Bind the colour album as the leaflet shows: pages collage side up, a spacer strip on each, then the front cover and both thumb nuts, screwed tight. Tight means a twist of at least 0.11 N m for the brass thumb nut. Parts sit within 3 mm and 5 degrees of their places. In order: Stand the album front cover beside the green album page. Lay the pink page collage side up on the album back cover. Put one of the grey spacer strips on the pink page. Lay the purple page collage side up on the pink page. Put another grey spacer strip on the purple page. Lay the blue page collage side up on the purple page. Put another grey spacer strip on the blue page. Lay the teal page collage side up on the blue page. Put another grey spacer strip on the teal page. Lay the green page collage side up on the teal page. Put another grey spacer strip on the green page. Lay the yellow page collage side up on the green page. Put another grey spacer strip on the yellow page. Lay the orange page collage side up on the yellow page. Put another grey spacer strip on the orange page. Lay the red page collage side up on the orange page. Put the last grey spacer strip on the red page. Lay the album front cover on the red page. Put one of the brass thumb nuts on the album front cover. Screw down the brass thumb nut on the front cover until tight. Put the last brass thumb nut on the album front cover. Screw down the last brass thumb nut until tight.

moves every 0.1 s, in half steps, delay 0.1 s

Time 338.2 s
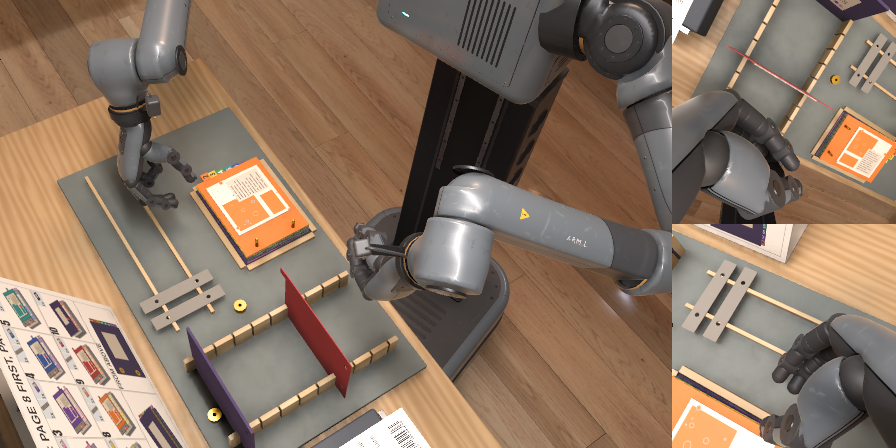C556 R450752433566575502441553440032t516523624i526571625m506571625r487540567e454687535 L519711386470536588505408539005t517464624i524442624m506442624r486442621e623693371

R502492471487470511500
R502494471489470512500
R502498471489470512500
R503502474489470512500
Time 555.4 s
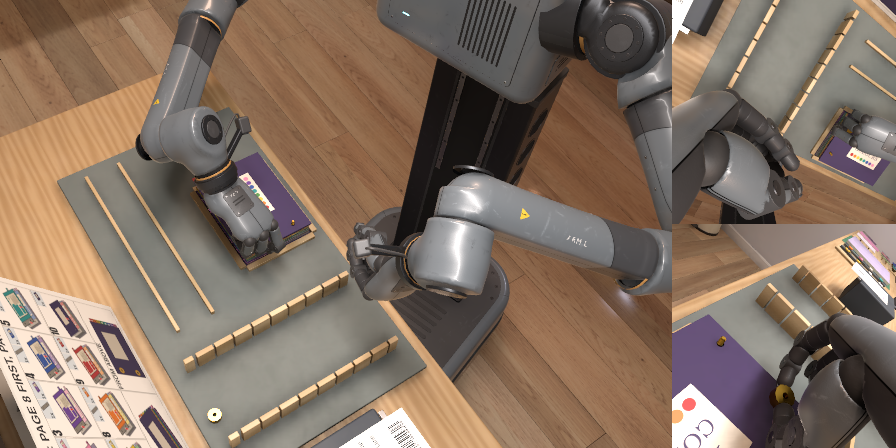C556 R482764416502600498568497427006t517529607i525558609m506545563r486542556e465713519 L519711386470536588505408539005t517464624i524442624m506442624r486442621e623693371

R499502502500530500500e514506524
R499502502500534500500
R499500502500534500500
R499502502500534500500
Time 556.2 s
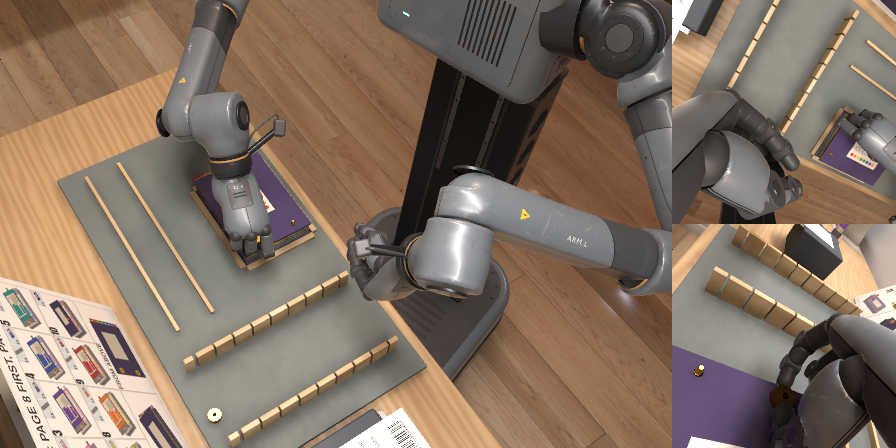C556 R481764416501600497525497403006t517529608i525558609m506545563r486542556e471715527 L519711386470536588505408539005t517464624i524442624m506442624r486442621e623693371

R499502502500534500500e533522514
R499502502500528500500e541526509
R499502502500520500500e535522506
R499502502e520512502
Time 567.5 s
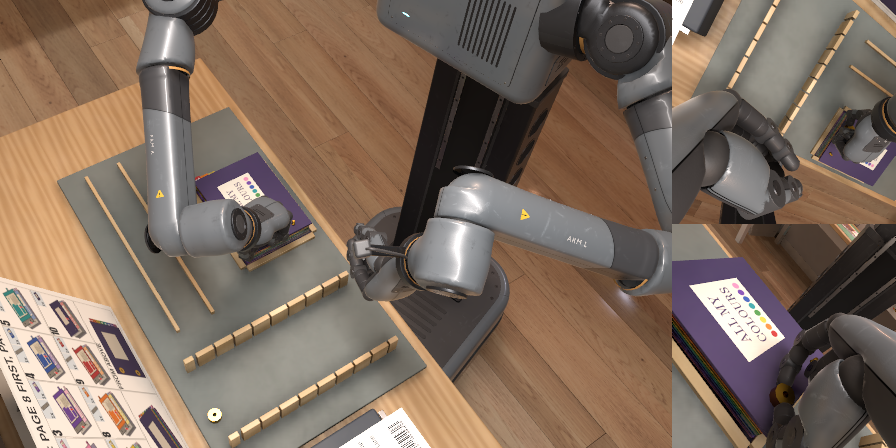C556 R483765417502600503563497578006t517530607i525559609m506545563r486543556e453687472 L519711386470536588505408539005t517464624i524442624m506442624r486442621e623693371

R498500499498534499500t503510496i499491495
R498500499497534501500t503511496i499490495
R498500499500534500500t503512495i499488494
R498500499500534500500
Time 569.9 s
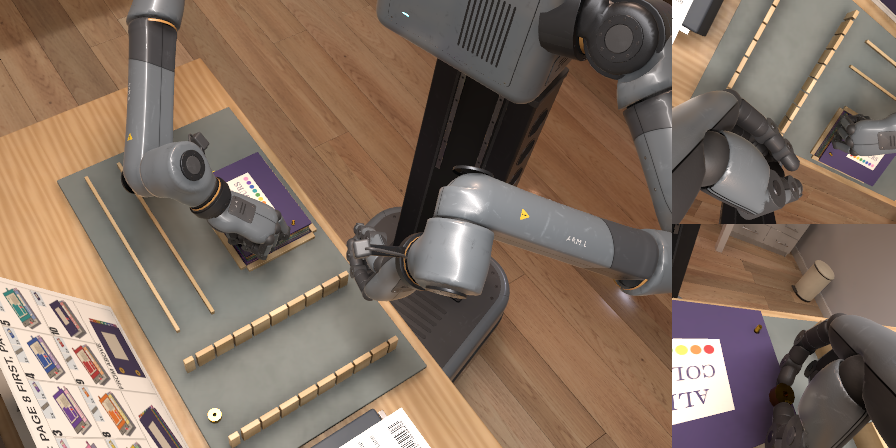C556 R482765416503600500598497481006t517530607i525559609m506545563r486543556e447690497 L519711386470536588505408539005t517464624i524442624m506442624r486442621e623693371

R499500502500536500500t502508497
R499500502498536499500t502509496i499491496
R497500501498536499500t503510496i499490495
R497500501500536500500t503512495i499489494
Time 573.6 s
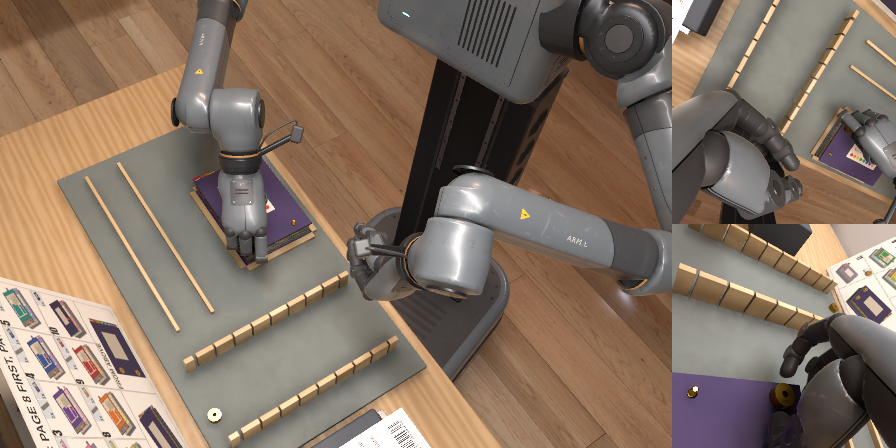C556 R481765417500600497507497400018t517522608i526570609m506543573r487541564e469713529 L519711386470536588505408539005t517464624i524442624m506442624r486442621e623693371

R501498498500490500500m500500501
R501500498500480500500
R501502498500472500500
R501502498500466500500
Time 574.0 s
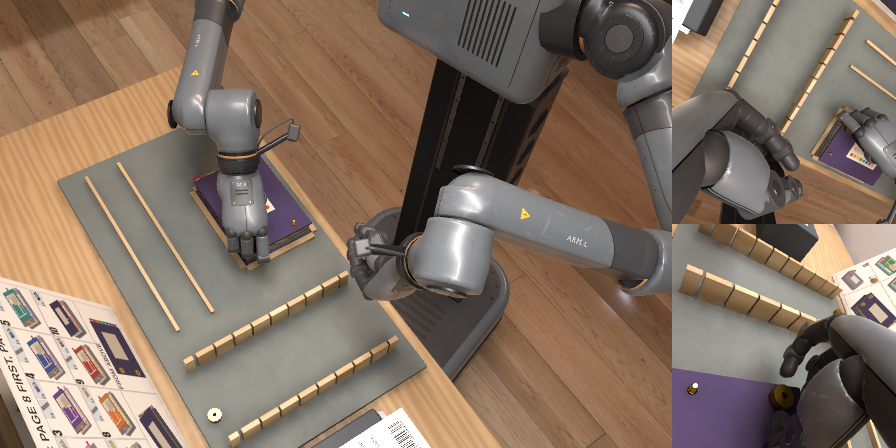C556 R481764417501600497515497401018t517522608i526570609m506543574r487541566e468712528 L519711386470536588505408539005t517464624i524442624m506442624r486442621e623693371

R501500498500464500500
R500500500500466500500
R500498500500466500500
R503498499500466500500
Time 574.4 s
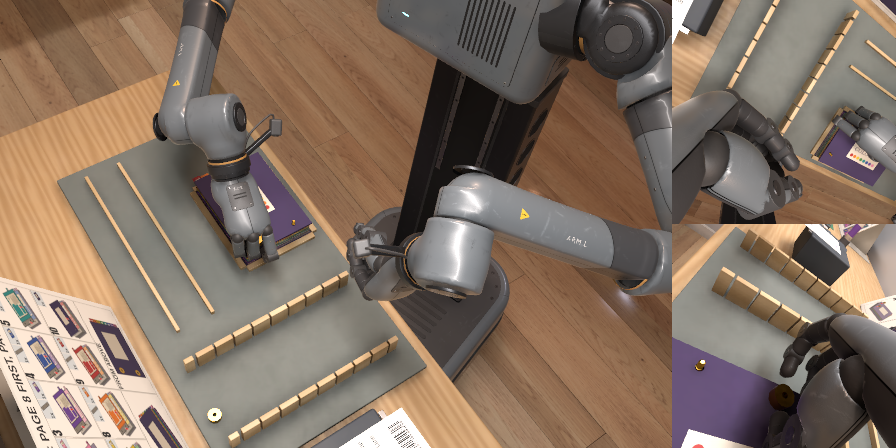C556 R481765416501600497539497408018t517522608i526570609m506543574r487541566e464710525 L519711386470536588505408539005t517464624i524442624m506442624r486442621e623693371

R503500499501466498500
R503500499501466498500
R503500499500464500500
R503498499500464500500
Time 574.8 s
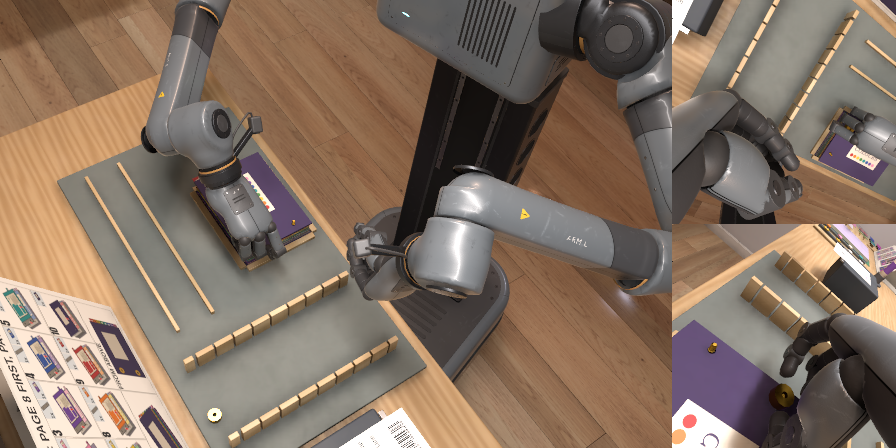C556 R482764416502600498564497424018t517522608i526570609m506543574r487541566e462710519 L519711386470536588505408539005t517464624i524442624m506442624r486442621e623693371

R503498499500466500500
R502500501500466500500
R502500501500466500500
R502498501502466501500
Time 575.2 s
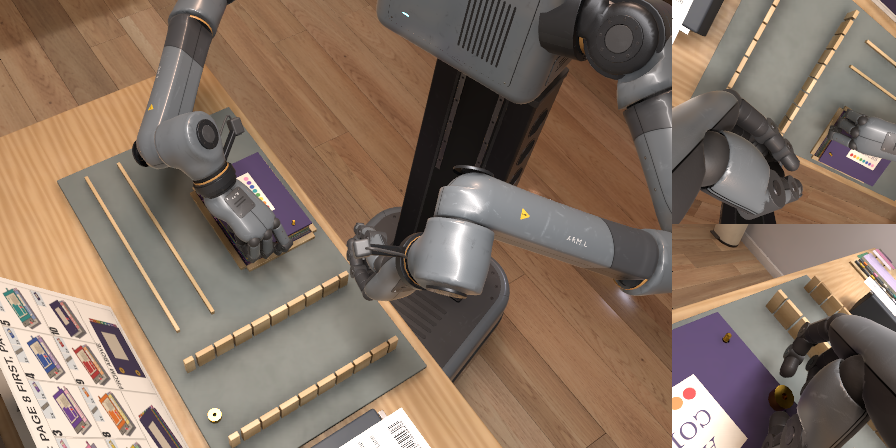C556 R482764416502600498580497440018t517522608i526570609m506543574r487541566e461710514 L519711386470536588505408539005t517464624i524442624m506442624r486442621e623693371

R503498499502466501500
R501498498500466500500
R502500501500466500500
R500500500500466500500
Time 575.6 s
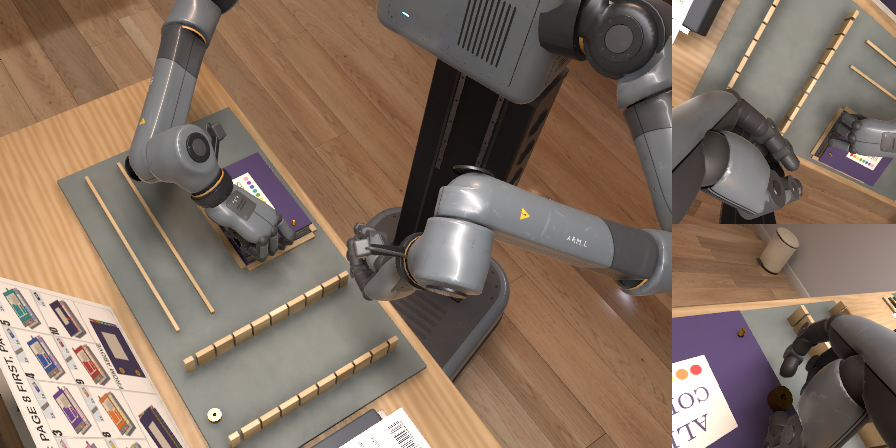C556 R483764416503600499593497463018t517522608i526570609m506543574r487541566e459709507 L519711386470536588505408539005t517464624i524442624m506442624r486442621e623693371

R502500501500466500500
R502500501500466500500
R502500501502466501500
R503498499502466501500
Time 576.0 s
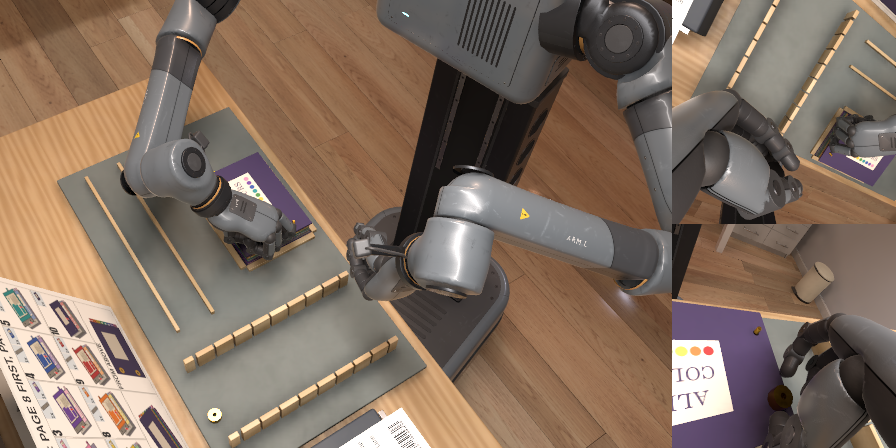C556 R483764417503600499599497488018t517522608i526570609m506543574r487541566e458708501 L519711386470536588505408539005t517464624i524442624m506442624r486442621e623693371

R503500499500466500500
R502500501500466500500
R502500501500466500500
R500500500500464500500
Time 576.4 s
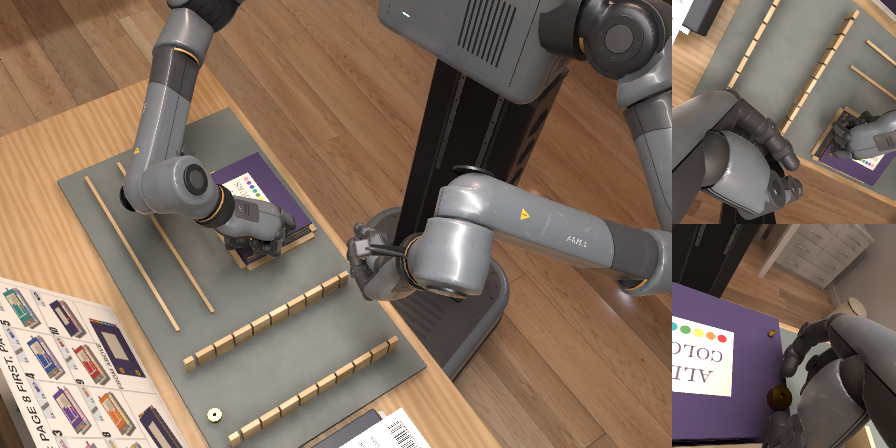C556 R483764417503600500599497514018t517522608i526570609m506543574r487541566e457706493 L519711386470536588505408539005t517464624i524442624m506442624r486442621e623693371

R499500502502466501500
R502500501502466501500
R502500501500466500500
R502500501500466500500
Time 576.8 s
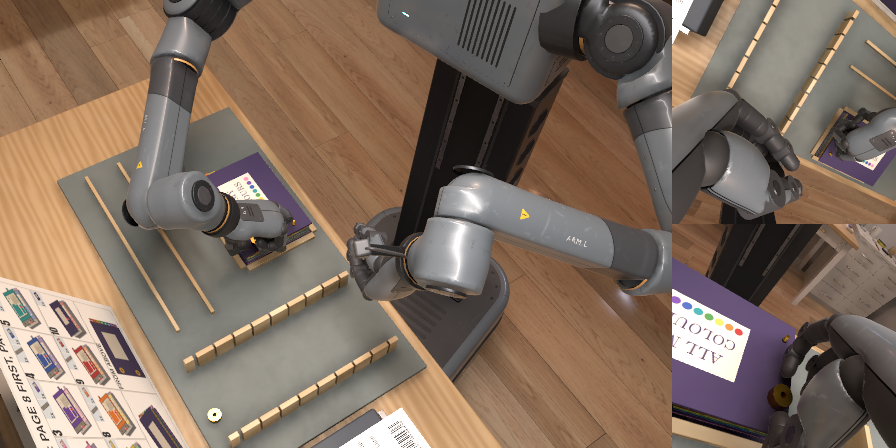C556 R483764417503600501590497543018t517522608i526570609m506543574r487541566e457704485 L519711386470536588505408539005t517464624i524442624m506442624r486442621e623693371

R501500503500466500500
R499498502500466500500
R501500503500466500500
R502500501500466500500e497480473
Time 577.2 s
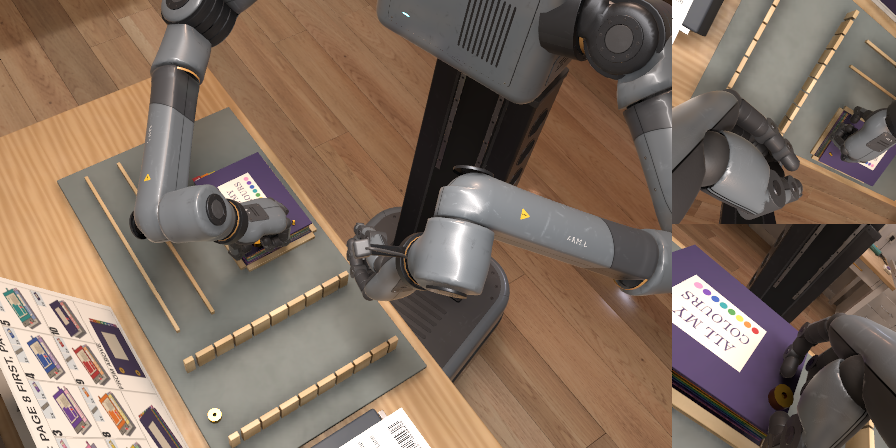C556 R483764417503600502578497562018t517522608i526570609m506543574r487541566e457702481 L519711386470536588505408539005t517464624i524442624m506442624r486442621e623693371

R502500501502464501500e493472471
R499498502501466503500e492468470
R499500502500466500500e494470474
R499500502500466500500e494470474
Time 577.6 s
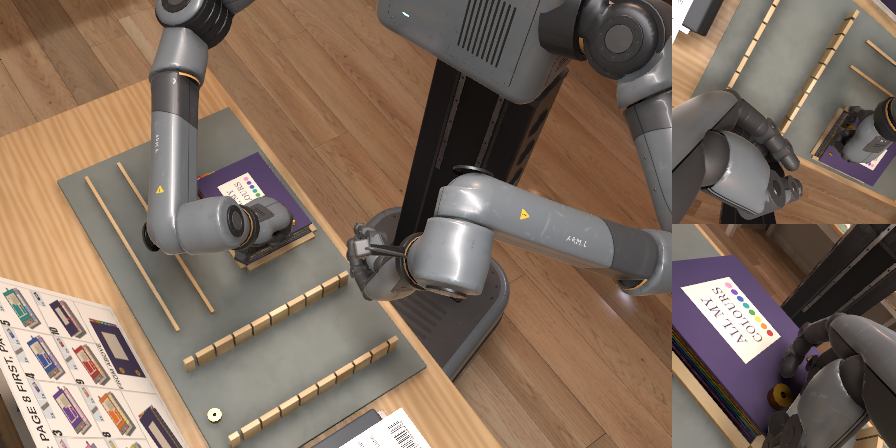C556 R483764417501600503560497580018t517522608i526570609m506543574r487541566e456697475 L519711386470536588505408539005t517464624i524442624m506442624r486442621e623693371

R501500503500466500500e497470473
R500498500500466500500e499476477
R500500500500466500500e501476478
R501500503500466500500e499474477
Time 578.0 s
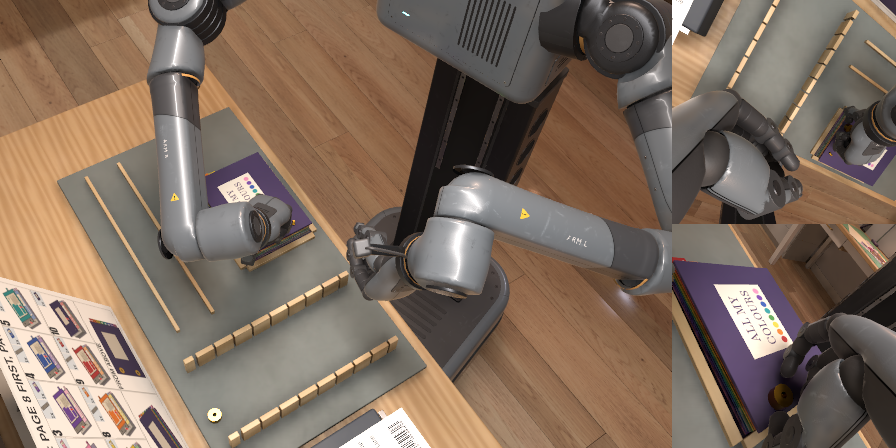C556 R483764417501600503537497593018t517522608i526570609m506543574r487541566e456691469 L519711386470536588505408539005t517464624i524442624m506442624r486442621e623693371

R499500502500466500500e500476479
R499500502500466500500
R500498500500466500500e503482483
R500498500500466500500e503472479
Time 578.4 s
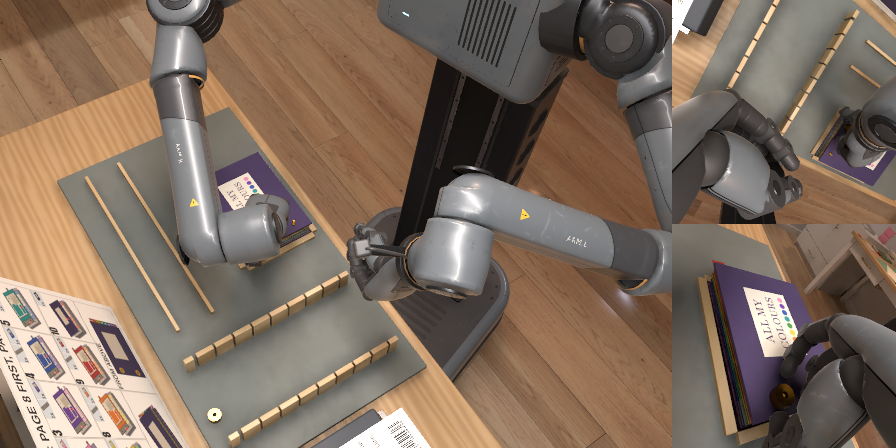C556 R483764418500600503509497600018t517522608i526570609m506543574r487541566e456685464 L519711386470536588505408539005t517464624i524442624m506442624r486442621e623693371

R501500503500464500500e502474480
R499502502500466500500
R499502502500472500500
R499500502500480500500
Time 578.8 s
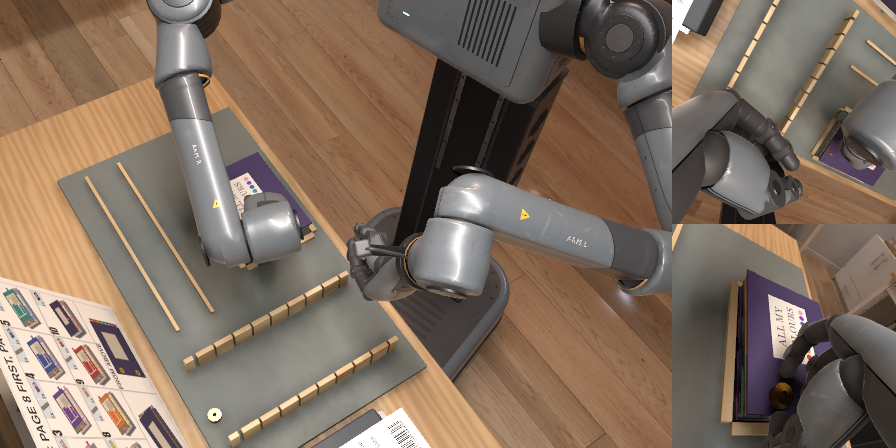C556 R483765418500600503483497598018t517522608i526570609m506543574r487541566e456681461 L519711386470536588505408539005t517464624i524442624m506442624r486442621e623693371

R500500500500488500500
hold
hold
Rt500502500i500499500
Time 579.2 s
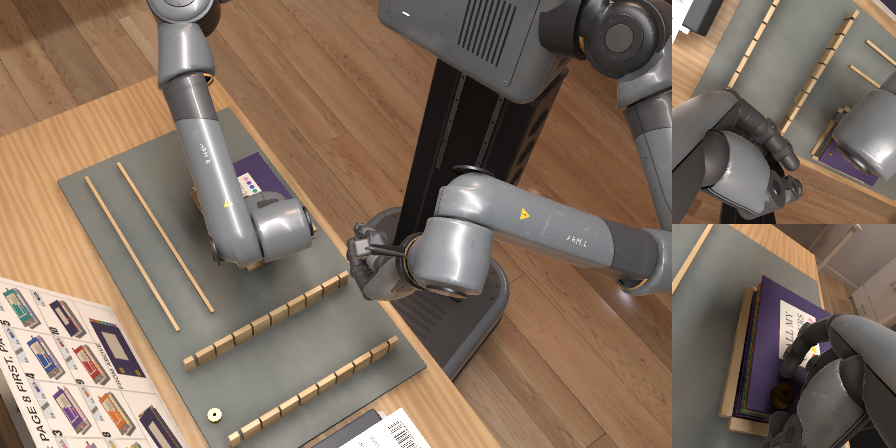C556 R483765418499600503475497597018t517522608i526570609m506543574r487541566e456681461 L519711386470536588505408539005t517464624i524442624m506442624r486442621e623693371

Rt500505500i500495500
hold
Ri500495500
Rt500502500i500495500
Ri500495500
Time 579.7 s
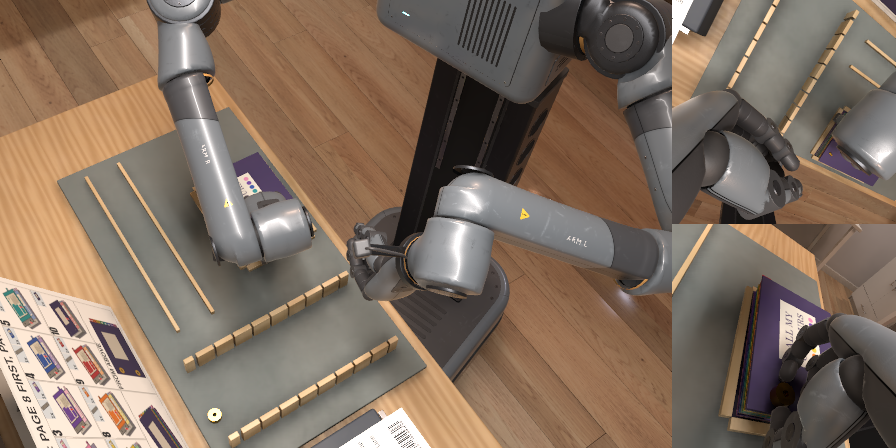C556 R483765418499600503475497597011t517527608i526565609m506543574r487541566e456681461 L519711386470536588505408539005t517464624i524442624m506442624r486442621e623693371

Rt500502500i500495500
Rt500503500i500501500
Rt500504500i500501500
R500500500t500502498i499496498
Rt501506496i499491496m500500497r500500497
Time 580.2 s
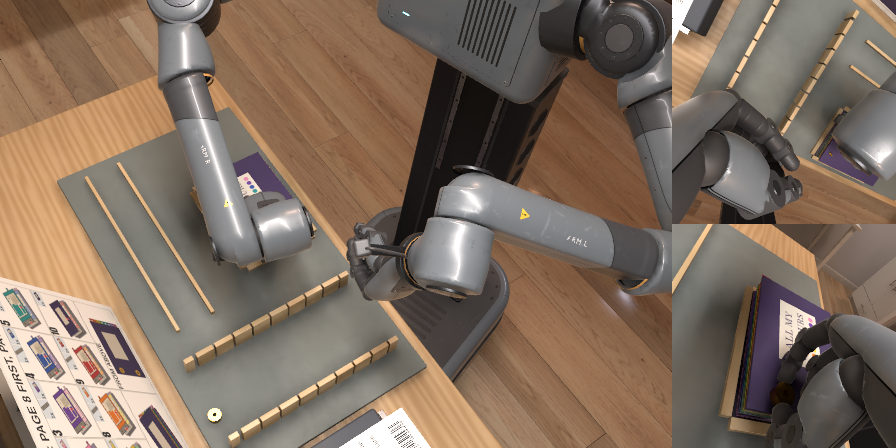C556 R483765418500600503476497597006t517530608i525562609m506543574r487541566e456681461 L519711386470536588505408539005t517464624i524442624m506442624r486442621e623693371

Rt501511495i499487494
Ri499489495m500500497r500500497
Rt502511496i499489495m500500497r500500497
Rm500500497
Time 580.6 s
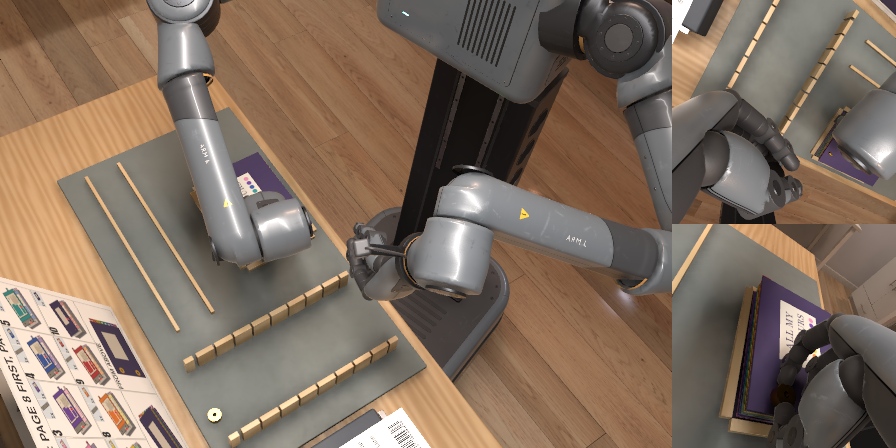C556 R483765418499600503476497597005t516530607i525559609m506543570r487541562e456681461 L519711386470536588505408539005t517464624i524442624m506442624r486442621e623693371

Rt503511495i499489494m500500497r500500497
R500500500500506500500m500500497
R500500500500514500500m500500497r500501497
R502500501500522500500
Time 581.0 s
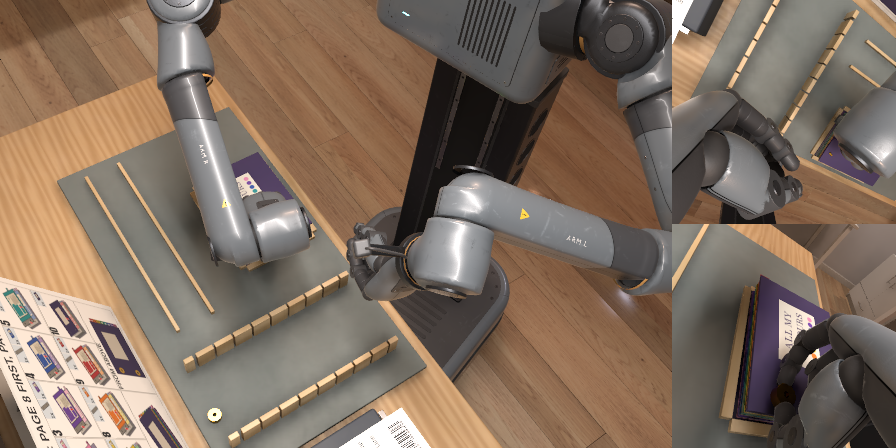C556 R483765418500600503479497598004t516530607i525559609m506544567r487541559e456681461 L519711386470536588505408539005t517464624i524442624m506442624r486442621e623693371

R502500501500530500500m500501498r500501498
R503500499500534500500
R502500501500534500500
R502500501500534500500
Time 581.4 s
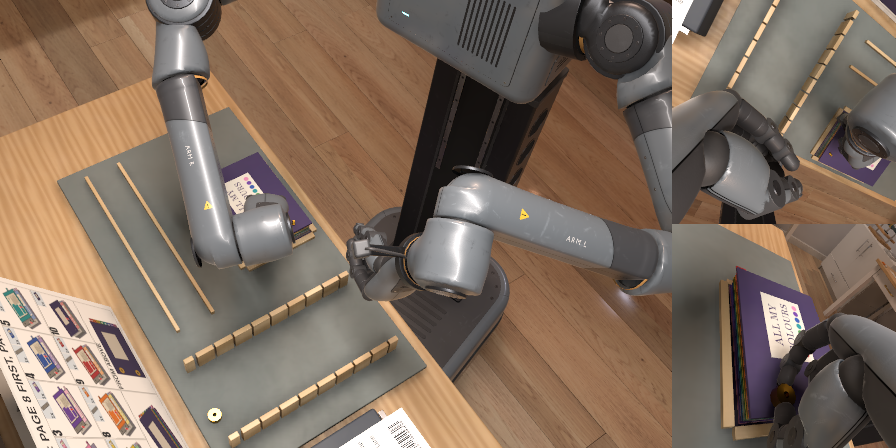C556 R483765418500600503504497600005t516530607i525559609m506545565r487542557e456683463 L519711386470536588505408539005t517464624i524442624m506442624r486442621e623693371

R500500500500534500500
R501500498498536499500m500501499r500501499
R501500498497536501500
R500500500499534502500
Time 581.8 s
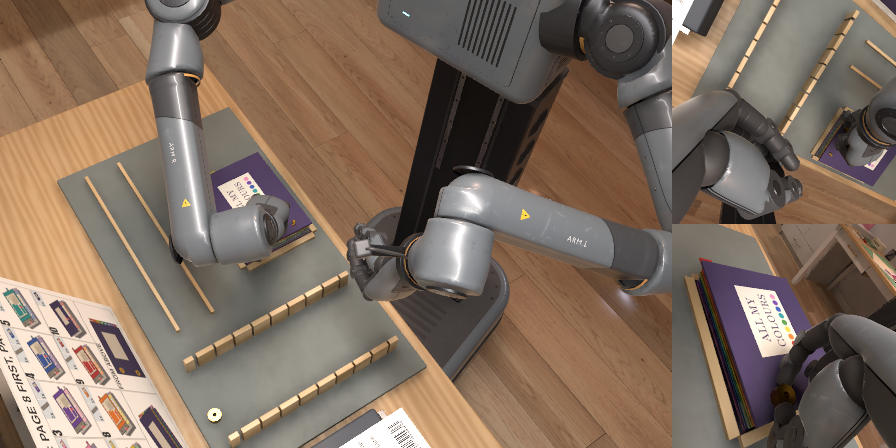C556 R483765418501600503530497595005t516530607i525559609m506545564r486543556e455685466 L519711386470536588505408539005t517464624i524442624m506442624r486442621e623693371

R500500500500534500500
R500500500500534500500
R500500500500534500500
R500500500498534499500
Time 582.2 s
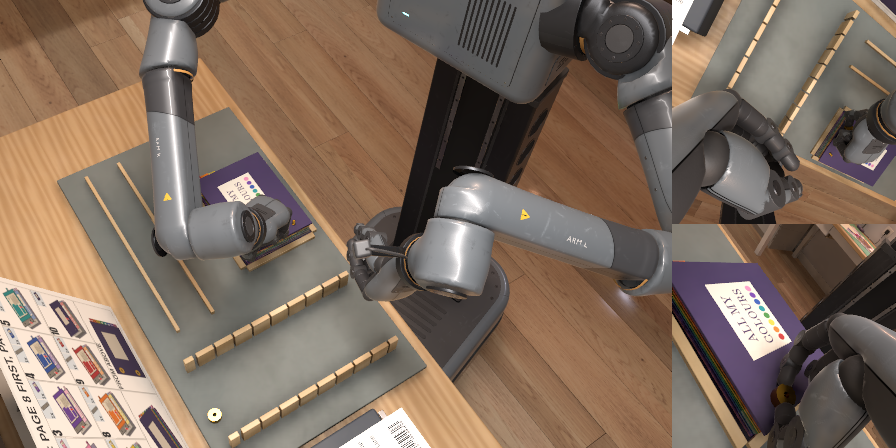C556 R483765418501600503551497586005t516530607i525559609m506546564r486543556e454687469 L519711386470536588505408539005t517464624i524442624m506442624r486442621e623693371

R499500497498534499500
R499500497500536500500
R499500497500536500500
R499500497500534500500
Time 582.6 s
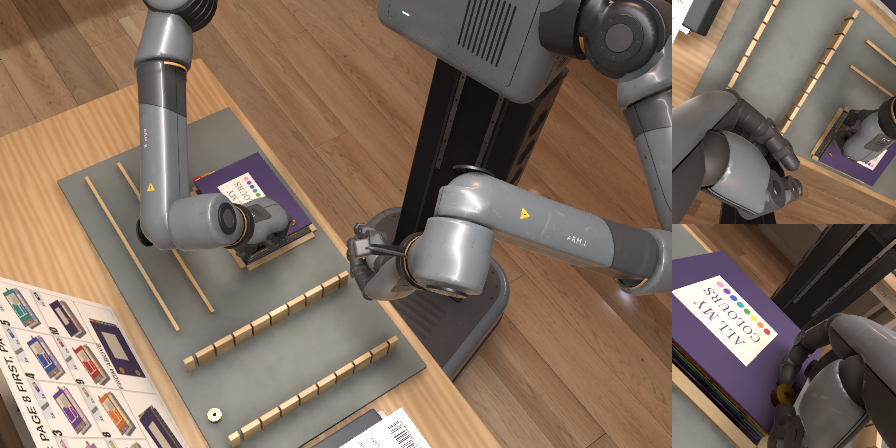C556 R483765417502600503572497570005t516530607i525559609m506546564r486543556e452688474 L519711386470536588505408539005t517464624i524442624m506442624r486442621e623693371

R498500499499534502500
R498500499499534502500
R498500499498534499500
R500500500498534499500
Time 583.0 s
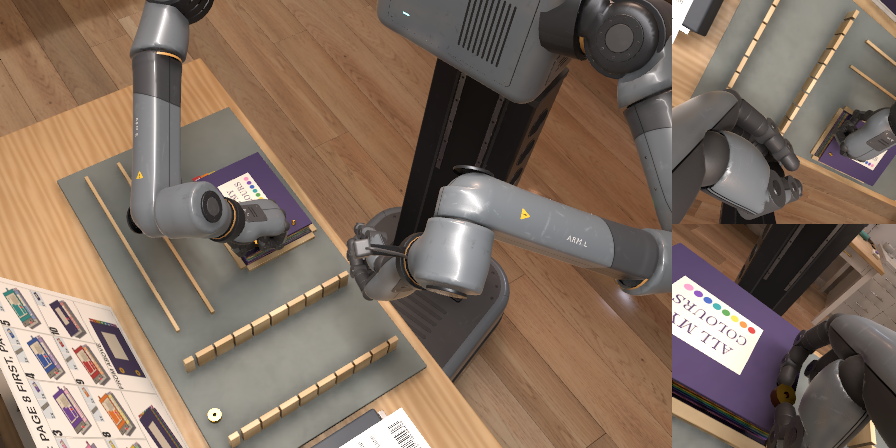C556 R483765417502600502587497549005t516530607i525559609m506546564r486543556e451690479 L519711386470536588505408539005t517464624i524442624m506442624r486442621e623693371

R500500500500534500500
R500500500500534500500
R498500499500536500500
R498500499500534500500
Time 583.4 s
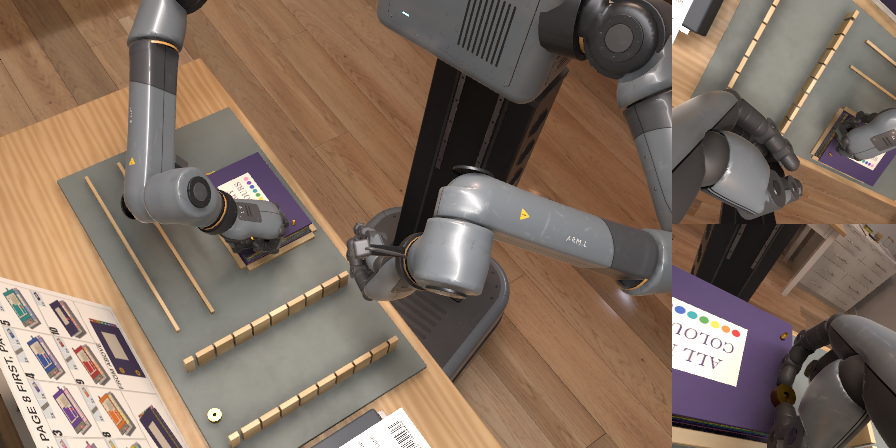C556 R483765417503600501597497525005t516530607i525559609m506546564r486543556e449690486 L519711386470536588505408539005t517464624i524442624m506442624r486442621e623693371

R498500499500534500500t504511496i499489493
R498500499498528499500
R498500499500522500500
R500500500499512502500
